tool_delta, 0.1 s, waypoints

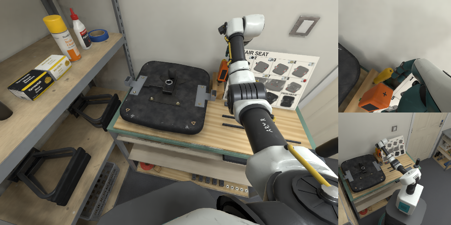R 319 411 698, 0 100 0, 21 0 98, 66, tips 15 6 124, 24 88 126, 6 88 125, -10 40 66, -21 39 60. Base. Head -20 50. Camera 677, 0 78 63, 100 0 0

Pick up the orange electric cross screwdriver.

R498499529501500501501t500500500i500500500m500500500r500500499l500500500 B500499499 E502500
